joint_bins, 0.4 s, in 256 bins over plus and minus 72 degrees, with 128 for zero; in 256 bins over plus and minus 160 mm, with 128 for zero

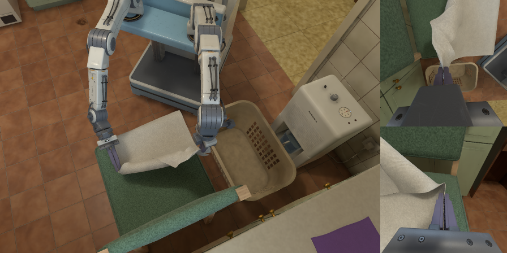R joints -11 79 59 -60 -36 -141, 977 81 565, 65 64 -41, 71 -71 0, 2. L joints 21 56 41 0 84 -65, 828 390 746, 0 0 -100, -71 -71 0, 2. Torso joints 429. Camera 1167 431 1606, -42 -12 -90, -36 93 4

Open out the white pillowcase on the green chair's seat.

128 130 127 130 129 126 1 128 137 138 130 112 127 0 128
